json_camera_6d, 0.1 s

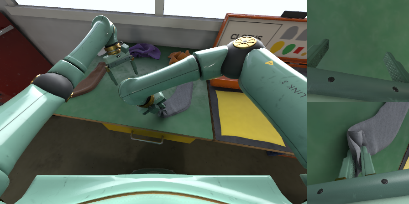R 36 26 511, 49 28 83, 78 -56 -27, 13. L -137 -126 560, 26 77 59, -77 53 -35, 109. Base. Head 0 57. Camera 1280, 0 -54 -84
{"right": {"position": [0.036, 0.026, 0.511], "rotation": [-0.391, -0.777, 0.494, 0.782, -0.563, -0.267], "gripper": 0.013}, "left": {"position": [-0.137, -0.126, 0.560], "rotation": [0.583, 0.356, -0.730, -0.768, 0.534, -0.353], "gripper": 0.109}, "base": [0.000, 0.000, 0.000], "head": [0.001, 0.999]}

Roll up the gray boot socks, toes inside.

{"right": {"position": [0.035, 0.025, 0.509], "rotation": [-0.391, -0.774, 0.498, 0.787, -0.562, -0.256], "gripper": 0.028}, "left": {"position": [-0.137, -0.126, 0.560], "rotation": [0.584, 0.356, -0.730, -0.768, 0.534, -0.353], "gripper": 0.109}, "base": [0.000, 0.000, 0.000], "head": [0.004, 0.997]}
